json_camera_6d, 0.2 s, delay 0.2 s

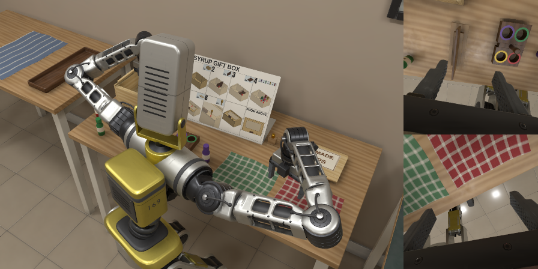R 275 164 1247, 0 74 67, 68 49 -55, 110. L -206 -185 1533, 1 74 67, 82 38 -44, 67. Base. Camera 1150, 0 -74 -67
{"right": {"position": [0.275, 0.164, 1.247], "rotation": [0.734, -0.458, 0.502, 0.679, 0.490, -0.546], "gripper": 0.110}, "left": {"position": [-0.206, -0.185, 1.533], "rotation": [0.579, -0.553, 0.599, 0.815, 0.381, -0.436], "gripper": 0.067}, "base": [0.000, 0.000, 0.000]}

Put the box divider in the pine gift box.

{"right": {"position": [0.275, 0.164, 1.247], "rotation": [0.734, -0.459, 0.501, 0.679, 0.490, -0.547], "gripper": 0.110}, "left": {"position": [-0.223, -0.174, 1.537], "rotation": [0.558, -0.555, 0.617, 0.830, 0.374, -0.414], "gripper": 0.067}, "base": [0.000, 0.000, 0.000]}
